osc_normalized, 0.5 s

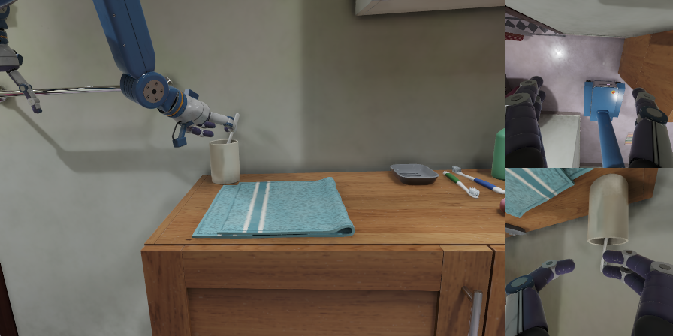R 697 -287 143, 74 -46 -49, 49 87 -8, 36, tips 0 -28 130, 12 26 131, -12 26 131. L 659 225 220, 0 0 -100, 0 -100 0, 126, tips 0 75 145, 12 -74 147, -12 -74 147. Camera -153 -452 267, 96 11 -25, 10 -99 -5

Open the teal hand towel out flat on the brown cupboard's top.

[-0.274, -0.173, -0.053, 0.134, 0.512, 0.159, 0.42, 0.000, 0.000, 0.000, 0.000, 0.000, 0.000, 0.000, 0.000, 0.000, 0.000, 0.000, 0.000, 0.000, 0.000, 0.000, -1.00, 0.000, 0.000, 0.000, 0.000, 0.000, 0.000, 0.000, 0.000, 0.000]
